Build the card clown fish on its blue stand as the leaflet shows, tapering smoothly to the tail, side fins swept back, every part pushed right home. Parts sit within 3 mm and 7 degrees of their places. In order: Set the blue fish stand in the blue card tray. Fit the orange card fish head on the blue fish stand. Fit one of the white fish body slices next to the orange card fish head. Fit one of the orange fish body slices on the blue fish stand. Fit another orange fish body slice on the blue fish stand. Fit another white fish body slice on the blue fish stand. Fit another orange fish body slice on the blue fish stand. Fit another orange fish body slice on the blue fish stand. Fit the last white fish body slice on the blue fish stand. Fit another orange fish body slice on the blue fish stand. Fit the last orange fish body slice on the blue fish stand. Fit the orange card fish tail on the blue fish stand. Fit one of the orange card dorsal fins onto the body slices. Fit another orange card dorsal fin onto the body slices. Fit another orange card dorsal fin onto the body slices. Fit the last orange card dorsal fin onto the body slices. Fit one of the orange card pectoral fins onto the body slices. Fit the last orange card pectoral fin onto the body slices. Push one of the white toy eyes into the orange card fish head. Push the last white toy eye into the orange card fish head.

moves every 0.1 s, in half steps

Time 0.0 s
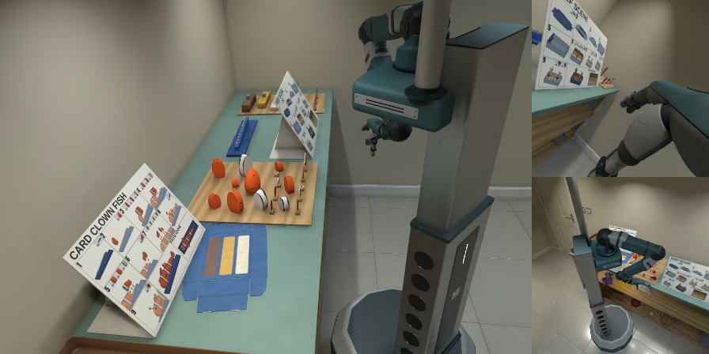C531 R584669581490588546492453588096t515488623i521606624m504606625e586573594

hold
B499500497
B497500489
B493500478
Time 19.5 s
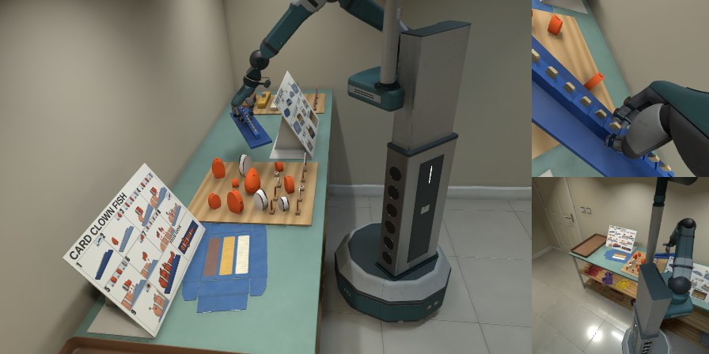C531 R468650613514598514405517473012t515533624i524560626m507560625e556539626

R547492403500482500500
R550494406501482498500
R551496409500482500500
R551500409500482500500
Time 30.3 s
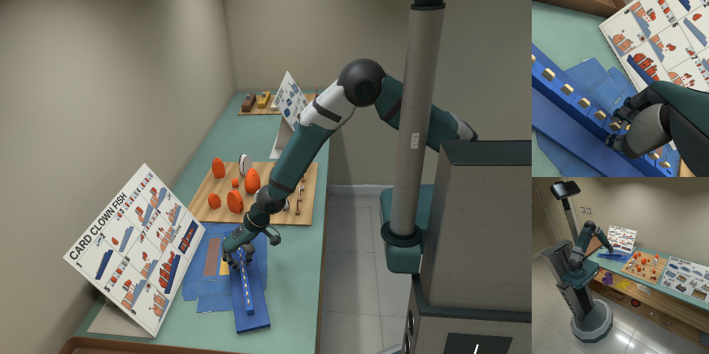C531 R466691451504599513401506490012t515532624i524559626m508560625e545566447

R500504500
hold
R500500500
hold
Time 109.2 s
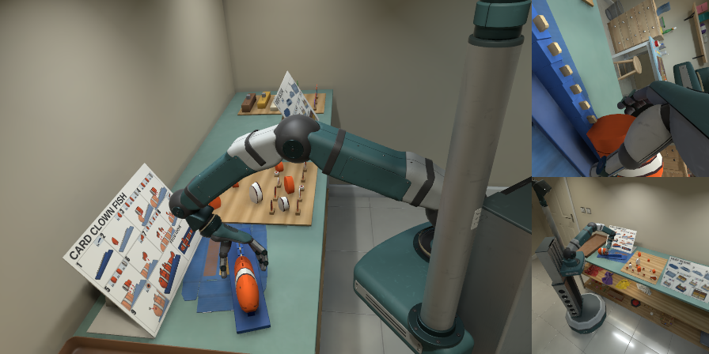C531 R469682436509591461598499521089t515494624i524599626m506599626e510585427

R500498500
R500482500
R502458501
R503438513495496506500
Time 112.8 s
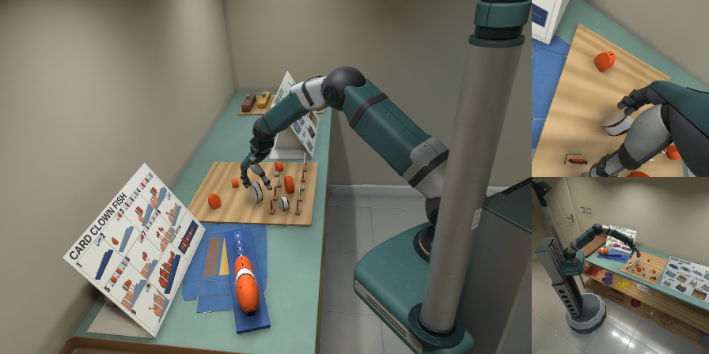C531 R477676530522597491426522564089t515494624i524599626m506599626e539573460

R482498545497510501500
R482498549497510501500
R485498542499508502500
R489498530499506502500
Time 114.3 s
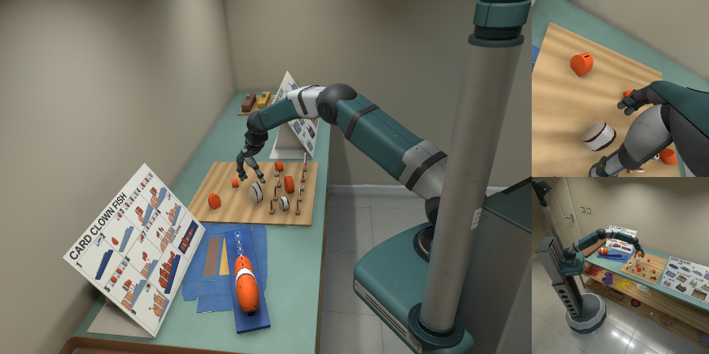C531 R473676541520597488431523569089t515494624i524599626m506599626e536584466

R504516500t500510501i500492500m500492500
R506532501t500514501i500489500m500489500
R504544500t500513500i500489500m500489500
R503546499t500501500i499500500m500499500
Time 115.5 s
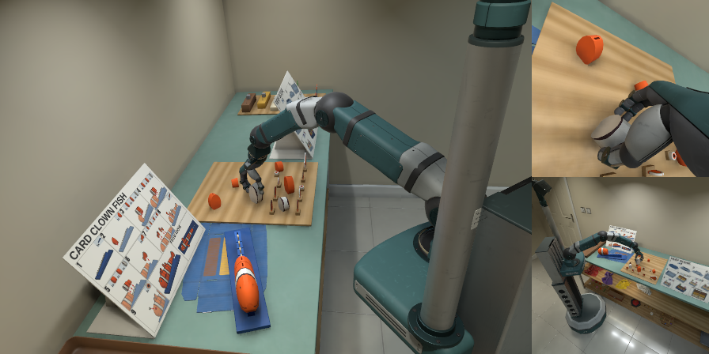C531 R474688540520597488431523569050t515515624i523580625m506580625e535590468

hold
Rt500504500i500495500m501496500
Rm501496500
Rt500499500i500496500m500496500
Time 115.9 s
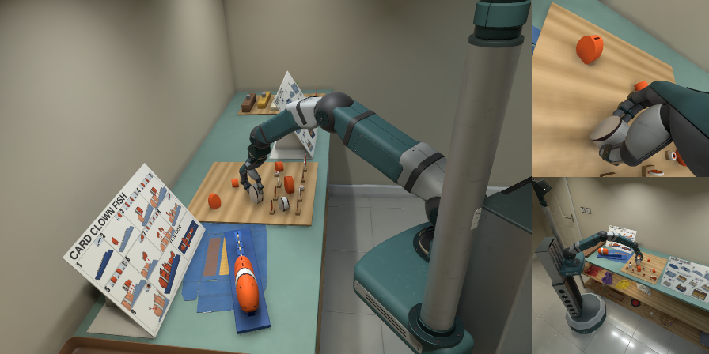C531 R474688540520597488431523569043t516518624i524576625m507576625e535590468

Rt500502500i501500500m499500500
Rt500508499i500498500m500498500
Rt501514498i500496500m500497499
Rt501513498m500495499
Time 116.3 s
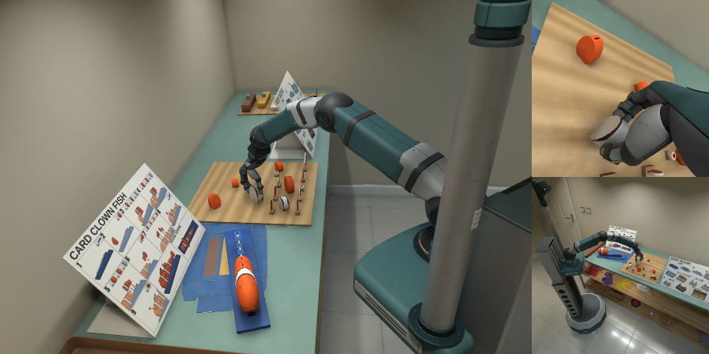C531 R474688540520597488431523569041t515520624i524576626m506576625e535590468

R501498498t501513498i499493499m500493498
R502480492497502501500i499492499m500492498
R504460479495508502500
R511456443489518504500t501513498
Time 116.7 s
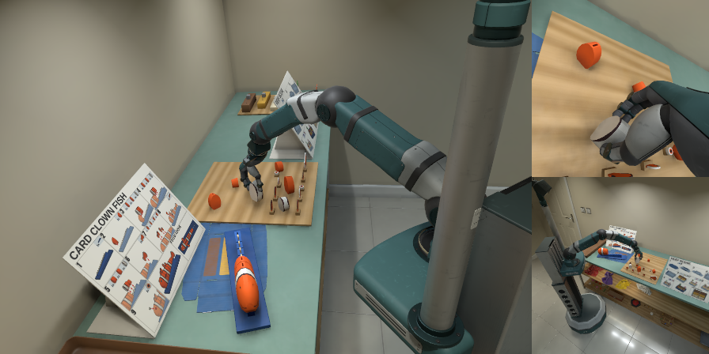C531 R474683537519597484434524571040t516520624i524575626m507575625e536586467

R520466407482530504500
R528474388479536503500
R530478383479536503500
R528480379479536501500
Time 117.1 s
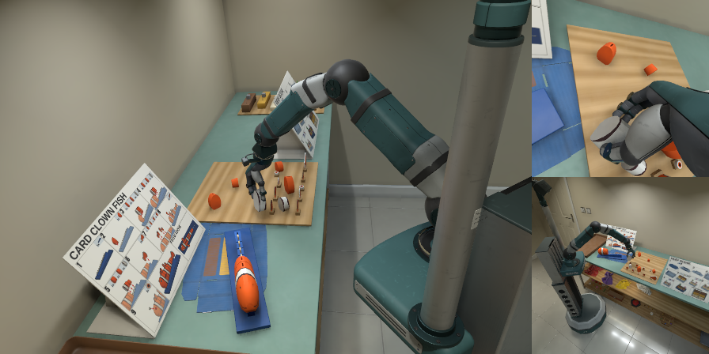C531 R480678512509594467453533582040t515520624i524575626m507575625e539568456

R526482379478538500500
R524484378479536498500
R525486380481534497500
R525484380482534495500
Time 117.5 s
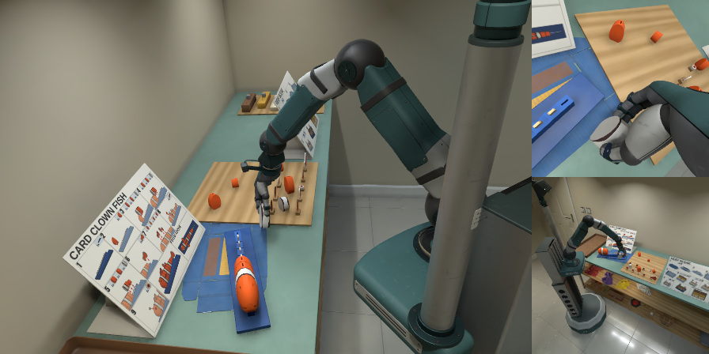C531 R485674486499588453475545586040t515520624i524575626m507575625e543556444

R525482380483532494500
R526484379484530492500
R525488376485530490500
R521486374487528491500
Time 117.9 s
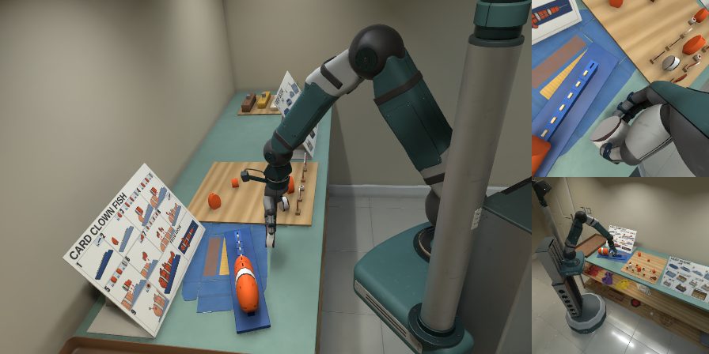C531 R490671459491583445497555583040t515520624i524575626m507575625e548547432

R517482374488524489500
R513480372488520487500
R509480372491518487500
R503482371494516486500
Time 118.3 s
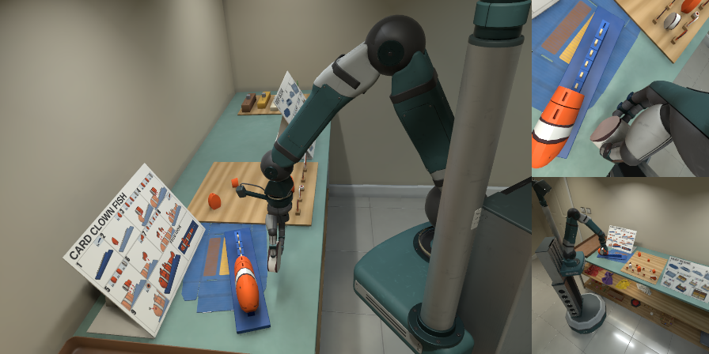C531 R492666431489580441515560578040t515520624i524575626m507575625e552542419

R498484371497514485500
R492486375499514484500
R490486378501512485500
R486482381504510484500
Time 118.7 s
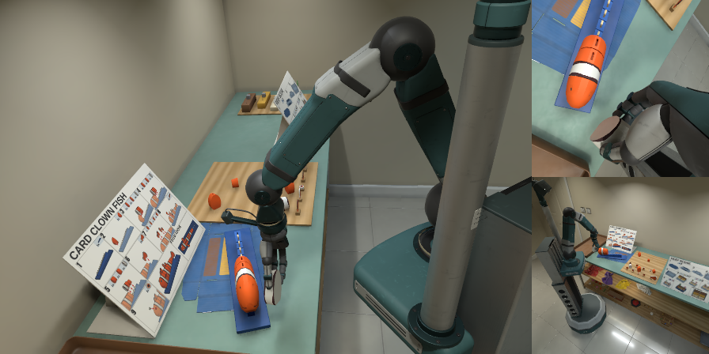C531 R490663404492581442529558576040t515520624i524575626m507575625e552541409

R485480380505510485500
R481480378509512487500
R481482378511512488500
R481482378513514488500
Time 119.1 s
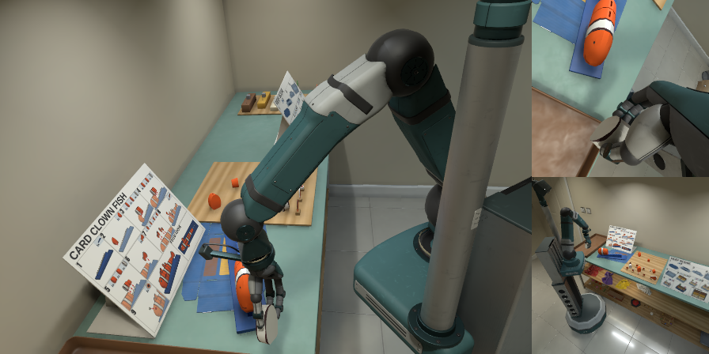C531 R487659376495586449542548577040t516520624i524574626m507575625e548543398

R480482380516514490500
R478482379518516491500
R478482379520518492500
R481482378521520495500
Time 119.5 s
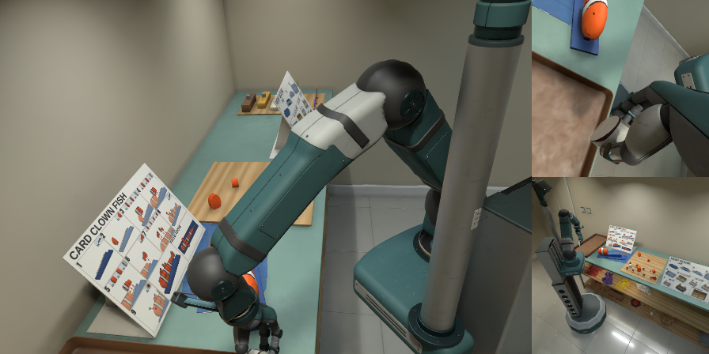C531 R483656349495592462555534576040t516520624i524574626m507575625e541550383

R485482385520518497500
R485484401518516500500
R486488421515514501500
R490494457509508500500t502514498
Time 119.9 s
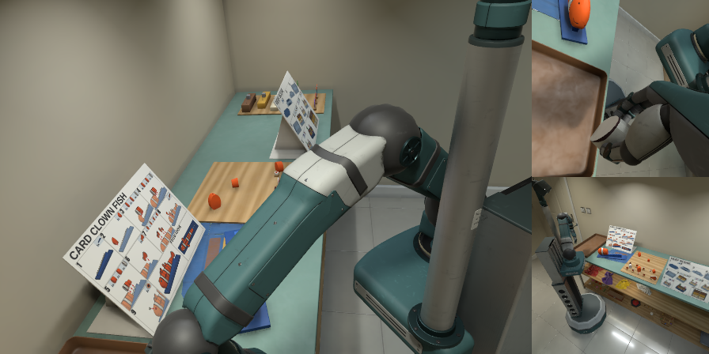C531 R481653329493597475564523573040t516520624i524574626m507575625e536560369

R495498488
R496500503499500502500
hold
R499500502498498499500
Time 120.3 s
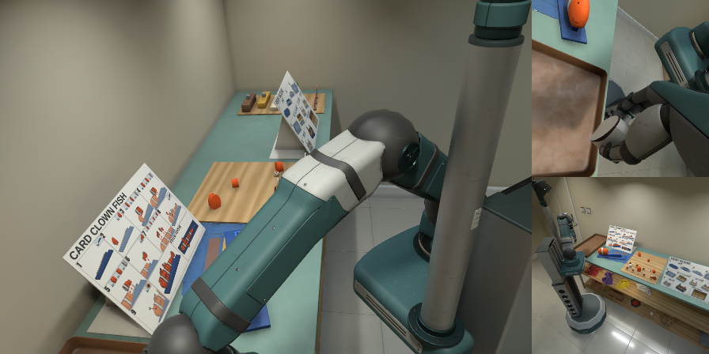C531 R480653329492597475564524573040t516520625i524574626m507575625e535562368

R496500503495488497500
R492500507490476493500
R487500509484462487500
R483502512480450486500
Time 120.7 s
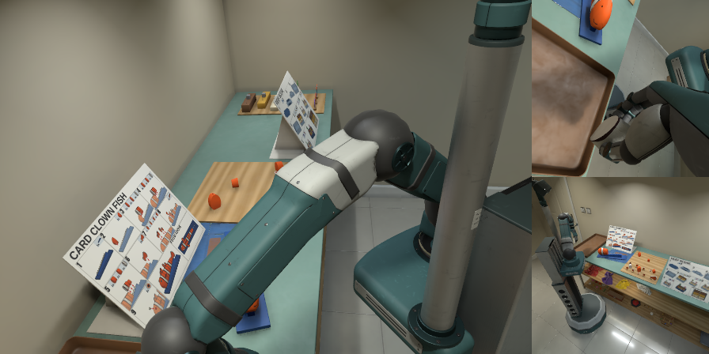C531 R478653330505594466548527583040t516520625i524574626m507575625e533562369

R483502512477444484500
R484500510477444484500
R484502510476442486500
R483502507474442485500
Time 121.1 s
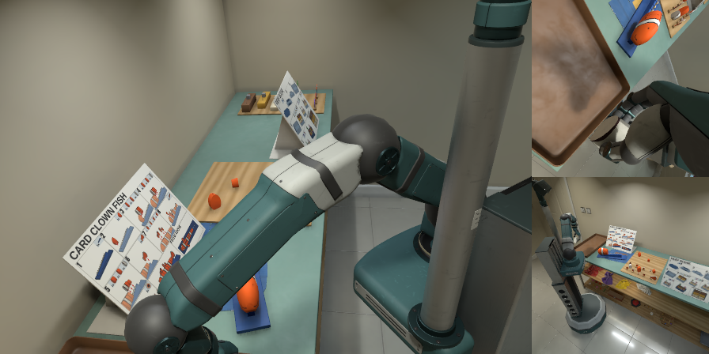C531 R476653332533585458514539591040t516520625i524574626m507575625e530564371

R483502507476442486500
R483502507476442486500
R483502507476442486500
R486502506476442486500
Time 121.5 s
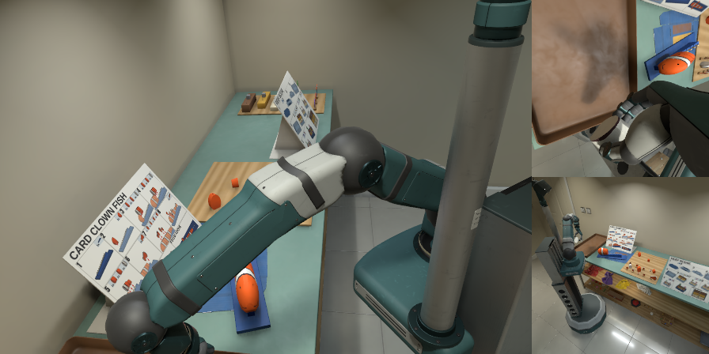C531 R473653334559572464481556581040t516520625i524574626m507575625e525569372

R486502506475442487500
R486504506475442487500
R485504503475440487500
R486502502475440487500
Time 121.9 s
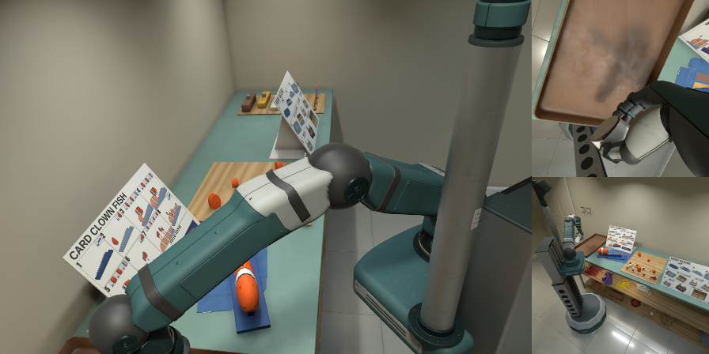C531 R471653335578560483457572554040t516520625i524574626m507575625e521575372

R489502504476442486500
R488500505478442486500
R488500505475442487500
R487500503475442487500t500513497m499494499
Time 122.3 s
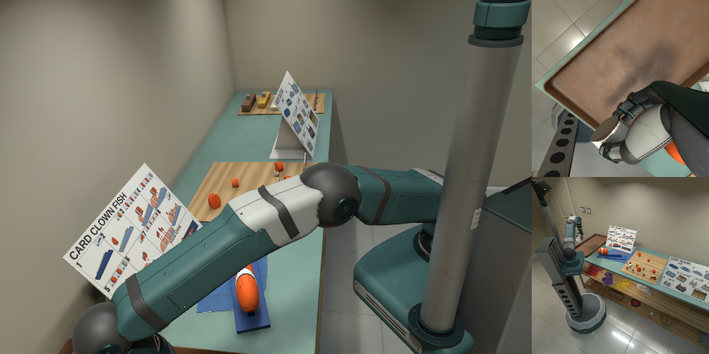C531 R468653337585551510448583519040t516520625i524574626m507575625e517582370

R489500504477440488500
R489502504478440486500
R492500503478442486500
R493500501478442486500
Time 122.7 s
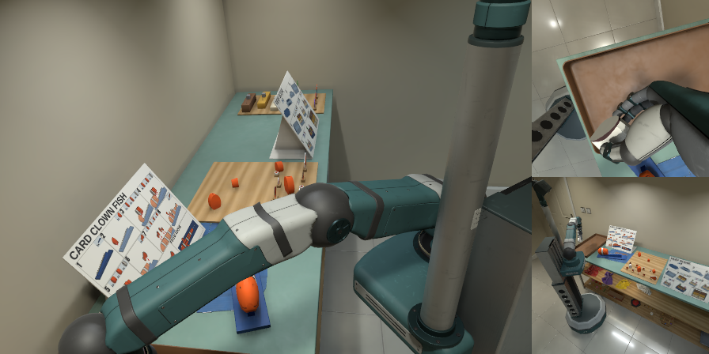C531 R466653338579548538456588482040t516520624i524574626m506575626e514590368

R495500502477440488500
R496500504478440486500
R494498504478440486500
R494498504478440486500
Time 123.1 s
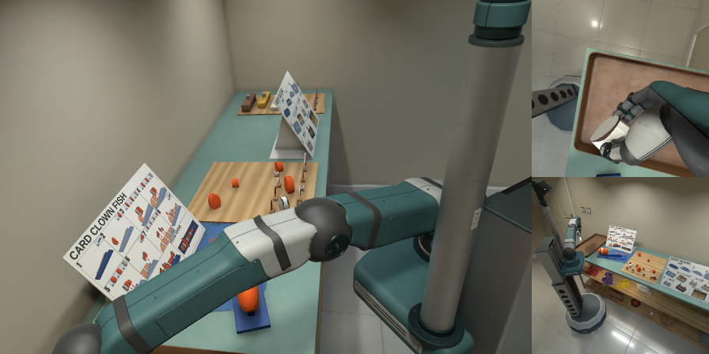C531 R464653339561550562480585451039t516520624i524574626m506575626e513595366

R494498504478442486500
R495498506478442486500
R496498507478440486500
R496496507478440486500
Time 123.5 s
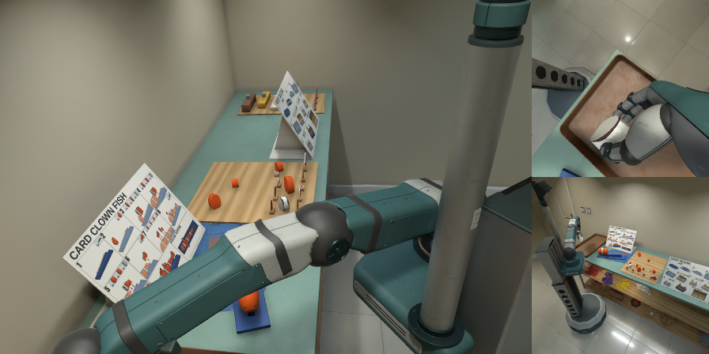C531 R462653341535557574514575436039t516520624i524574626m506575626e513596365

R496496507478442486500
R496498507478442486500
R496498507476440486500
R498496508476440486500
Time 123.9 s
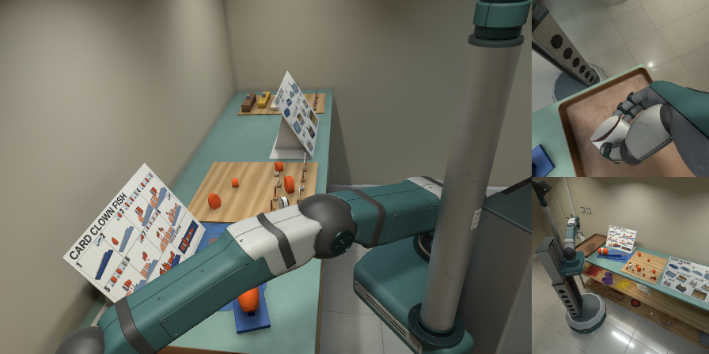C531 R460653343508568573550560438039t516520624i524574626m506575626e515593365

R497496510476442486500
R495496509476442486500
R495496511476442486500
R494496512476442486500
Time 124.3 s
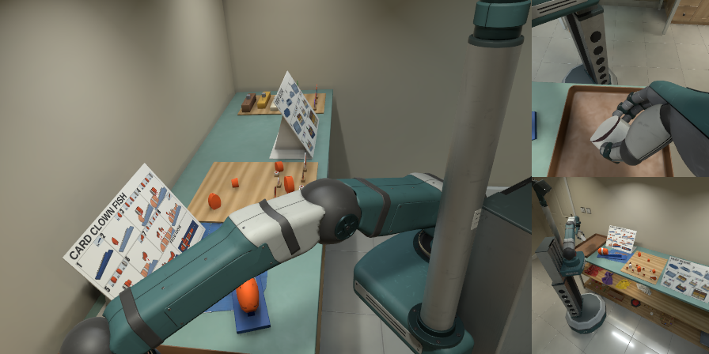C531 R458653344487580558579544458039t516520624i524574626m506575626e516587367

R494496512476442486500
R492496512476442486500
R489496512476442486500
R489498512474442485500
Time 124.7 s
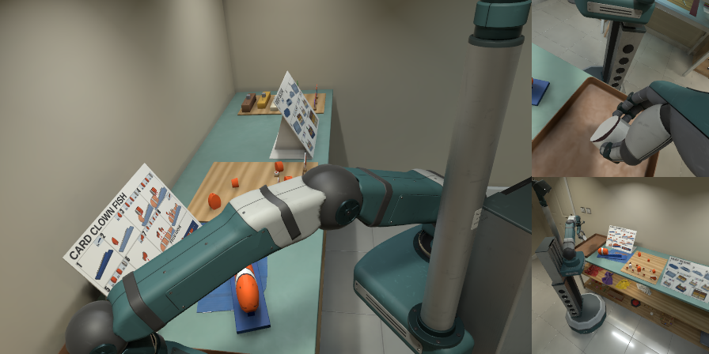C531 R455652346476591533595529490039t516520624i524574626m506575626e517582369

R492498512476444486500
R492496512475446487500t500512498m501493498
R492498512479452489500
R494500508484464492500
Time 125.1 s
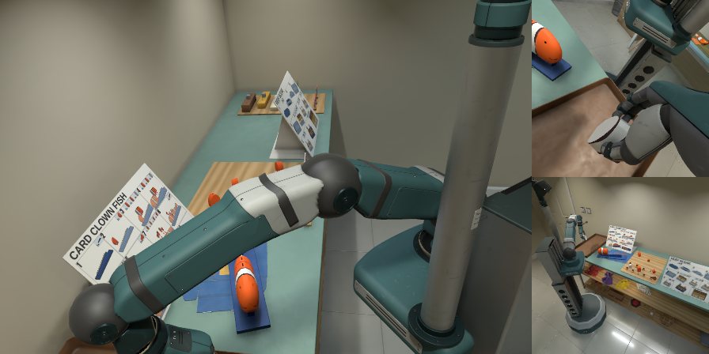C531 R453652348477597507595521522037t515521624i524573626m507574625e517579372

R496500503491480495500t500513497i499492498m500493498
R498500499496492498500
hold
hold
hold
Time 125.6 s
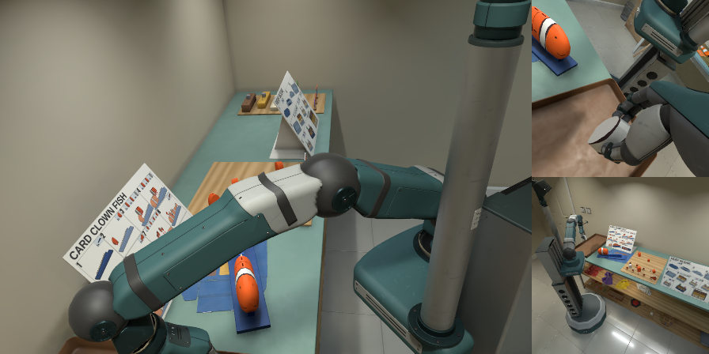C531 R453653348478597503594520527037t514521624i524572625m507574625e517579373

Rt502513498i499494499
R502498501
R503498499
hold
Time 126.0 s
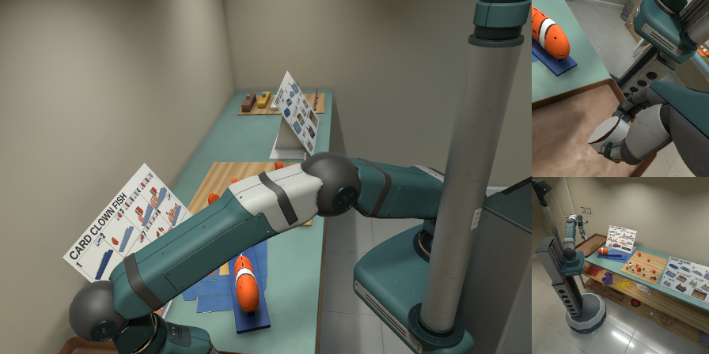C531 R453652348478597503594521527037t515521624i523573625m507574625e517579373

hold
hold
B499500497
B495500489
B489500476
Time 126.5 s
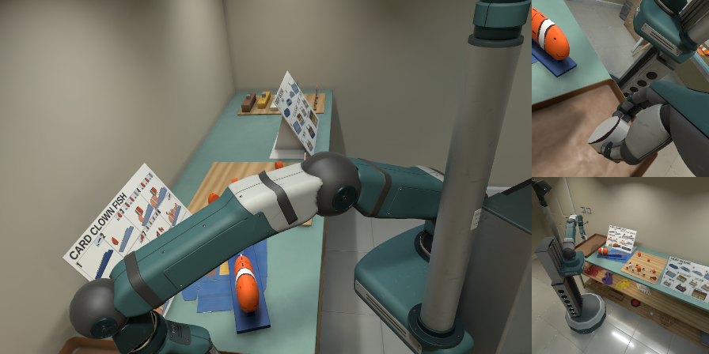C531 R453652349478597504595521525037t515521624i523573625m507574625e518579373

R501500503 B483501462
B478501449
B473501441
B470502433
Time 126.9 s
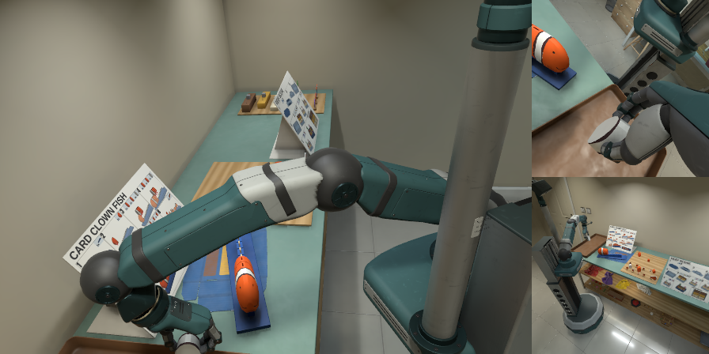C531 R452652362479597507597521510037t515521624i523573625m507574625e519579375

R500498500 B467502426
B466502424
B465503423
Rt503513498m499493499 B466503424
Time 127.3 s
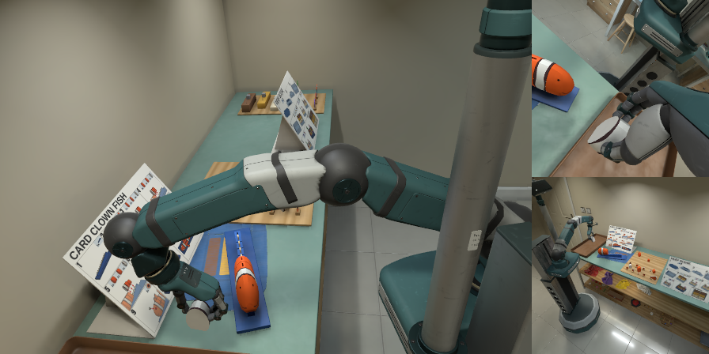C531 R454652382481597512597521487037t515521624i523573625m507573625e523579379

R502500501 B468502429
B471502436
B474502442
R500500500t500514497 B478501452
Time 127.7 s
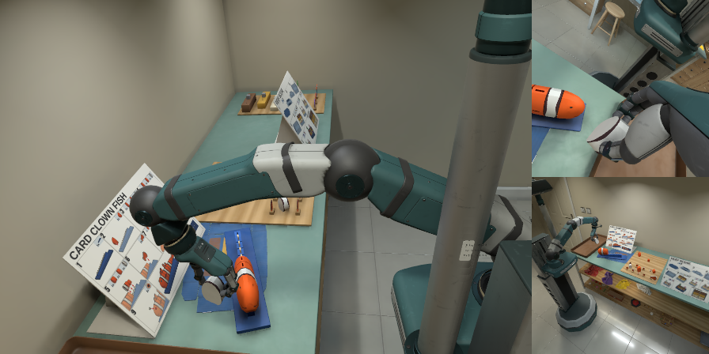C531 R460652397483597515593521469037t517521625i523573625m506573625e527578381

B483501465
R499500497 B489501476
R499500497 B495501489
R499500497 B503501498
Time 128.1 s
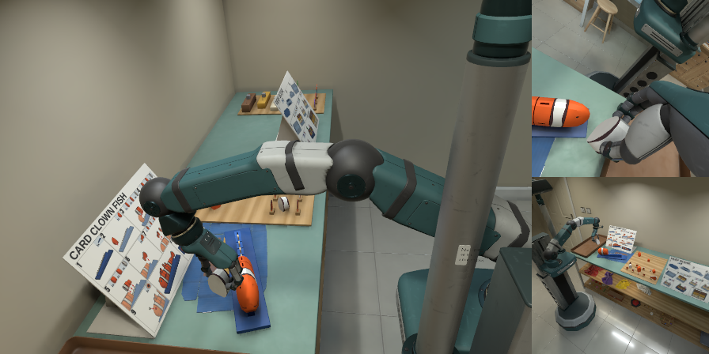C531 R462652401484597516591521464037t517521625i523573625m506573625e528579381

B512501501
B523501500
B533500498
B541500497
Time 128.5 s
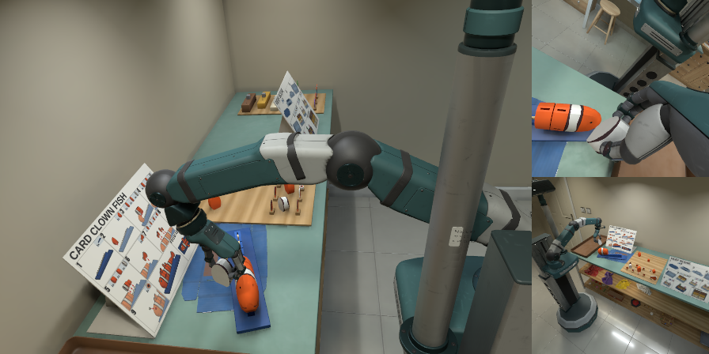C531 R463652411484597516591521464037t517521625i523573625m506573625e529579390

Rt499513497 B549500498
B556500499
B561500499
B565500499
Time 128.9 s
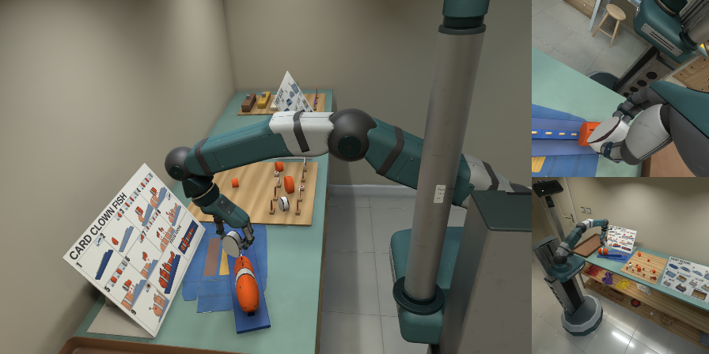C531 R467652436484597516591521464037t515521624i523573625m506573626e533579413

B568500499
B569500499
B568500500
B565500500
